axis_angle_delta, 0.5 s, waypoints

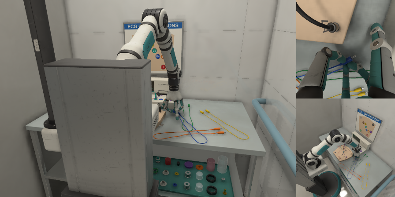R 623 -117 24, 0 0 -100, 62 -79 0, 10, tips 0 -12 132, 95 -31 143, 7 12 133, -7 11 133, -92 -30 144. Base. Camera -580 -251 570, 91 23 -35, 23 -97 -3

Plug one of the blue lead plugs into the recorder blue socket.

position: 0.0 -4.9 6.8; rotation: -0.01 -0.01 -1.00 25.5; gripper: 0.0; thumb: 0.0 0.9 -0.6; index: -0.2 0.0 0.0; middle: -0.2 -0.9 -0.6; ring: 0.2 -0.9 -0.7; little: 0.3 0.1 0.1
base: 0.0 0.0 0.0
